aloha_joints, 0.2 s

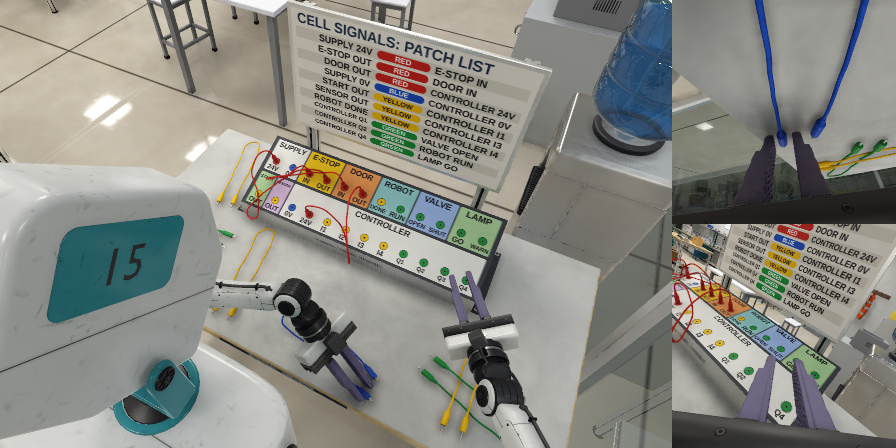R joints 91 82 -116 114 95 14 149, 571 -282 172, 85 49 -17, 52 -80 29, 23. L joints 44 10 -68 102 67 -66 -29, 318 -180 19, -15 -70 -70, 98 -22 0, 23. Torso joints 341. Base. Camera 15 -272 981, 55 29 -79, 47 -88 0
[0.763, 0.181, -1.178, 1.776, 1.166, -1.147, -0.504, 0.18, 1.588, 1.430, -2.026, 1.981, 1.651, 0.236, 2.603, 0.18, 0.341, 0.000, 0.000, 0.000]

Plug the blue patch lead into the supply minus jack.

[0.763, 0.183, -1.178, 1.777, 1.167, -1.148, -0.505, 0.00, 1.587, 1.430, -2.026, 1.981, 1.650, 0.236, 2.603, 0.18, 0.341, 0.000, 0.000, 0.000]
